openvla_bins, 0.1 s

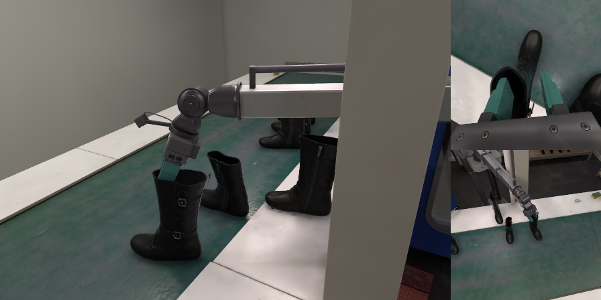R -138 52 793, -38 87 30, -9 -36 93, 42. Base. Camera 596, -6 -91 -42

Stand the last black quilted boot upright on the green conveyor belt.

127 121 125 128 128 127 115 128 128 128
